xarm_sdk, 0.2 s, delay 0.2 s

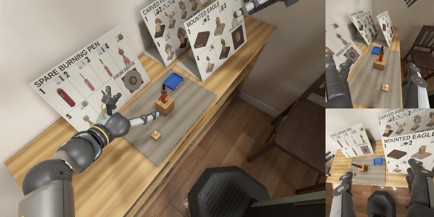R 456 -326 380, 67 28 -69, 10 -95 -28, 126, tips 0 -75 145, 23 73 147, 0 73 147, -23 73 147. L 544 127 251, 19 -90 -38, -98 -21 0, 126, tips 0 75 145, 23 -102 129, 0 -73 147, -23 -103 129. Base. Camera 266 284 717, 37 -37 -85, -75 -66 -5
right.set_servo_cartesian([455.9, -326.4, 379.5, -157.5, -41.9, -9.2])
right.set_gripper_position(850)
right.move_thumb(0.0, -75.0, 145.1)
right.move_index(23.0, 73.3, 146.8)
right.move_middle(0.0, 73.3, 146.8)
right.move_ring(-23.0, 73.3, 146.8)
left.set_servo_cartesian([544.0, 126.6, 250.7, 179.8, -67.5, -77.7])
left.set_gripper_position(850)
left.move_thumb(0.0, 75.1, 145.1)
left.move_index(23.0, -102.3, 129.4)
left.move_middle(0.0, -73.4, 146.6)
left.move_ring(-23.0, -102.6, 129.2)
base.move(0.0, 0.0, 0.0)

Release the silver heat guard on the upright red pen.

right.set_servo_cartesian([457.0, -326.3, 379.7, -134.5, -11.6, -56.5])
right.set_gripper_position(695)
right.move_thumb(0.0, -60.0, 145.5)
right.move_index(23.0, 57.8, 147.1)
right.move_middle(0.0, 57.8, 147.1)
right.move_ring(-23.0, 57.8, 147.1)
left.set_servo_cartesian([548.9, 85.3, 193.1, 178.3, -75.6, -78.6])
left.set_gripper_position(695)
left.move_thumb(0.0, 60.2, 145.4)
left.move_index(23.0, -102.6, 129.2)
left.move_middle(0.0, -58.0, 146.9)
left.move_ring(-23.0, -102.8, 129.0)
base.move(0.1, 0.0, 0.0)
